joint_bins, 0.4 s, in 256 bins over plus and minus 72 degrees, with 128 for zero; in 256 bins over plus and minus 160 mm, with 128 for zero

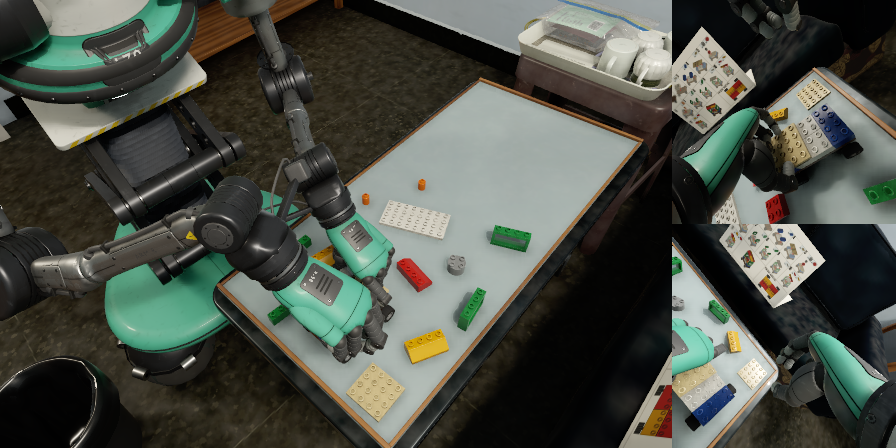R joints 58 13 -41 99 20 -80 21, 614 7 183, 0 0 -100, 91 42 0, 29, tips 15 25 124, 24 69 125, 6 69 125, -10 40 66, -22 39 60. L joints 21 12 -26 114 -9 -74 32, 527 106 68, 0 0 -100, -100 -5 0, 30, tips 16 -17 109, 16 -78 109, 6 -45 63, -10 -43 56, -22 -42 51. Torso joints 59. Camera 837 -145 699, -54 38 -76, 65 76 -8

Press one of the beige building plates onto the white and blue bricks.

128 128 128 127 128 128 128 78 128 128 128 128 128 128 128 128 128 128 128 128 128 128 128 124 129 127 127 124 137 131 39 128 128 128 128 128 128 128 128 128 128 128 128 128 128 128 128
